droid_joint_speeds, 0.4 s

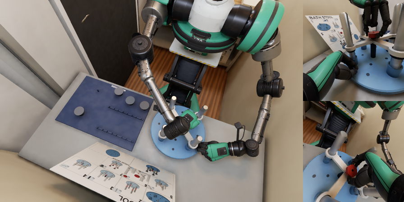R joints 86 -2 -88 49 119 -97 -108, 443 85 136, -1 3 -100, -94 34 2, 38, tips 15 20 124, 24 73 125, 6 72 125, -10 40 65, -21 39 59. L joints 15 41 -12 88 99 -64 -40, 472 202 38, -13 -55 -83, -74 61 -29, 0, tips 16 -44 123, 23 -51 125, 6 -48 123, -10 -43 56, -22 -42 51. Torso joints 277. Base. Camera 715 36 804, -42 -17 -89, -43 90 2

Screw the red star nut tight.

[-0.02, 0.32, 0.00, 0.45, 0.05, 0.45, 0.63, 0.78, 0.001, 0.015, -0.002, -0.001, -0.008, -0.001, 0.001, -0.009, -0.001, 0.000, 0.000, -0.007, 0.000, 0.000, -0.006, 0.00, 0.00, 0.00, -0.01, 0.00, 0.00, 0.00, 1.00, 0.000, 0.000, 0.000, 0.000, 0.000, 0.000, 0.000, 0.000, 0.000, 0.000, 0.000, 0.000, 0.000, 0.000, 0.000, 0.002, 0.000, 0.000, 0.000]
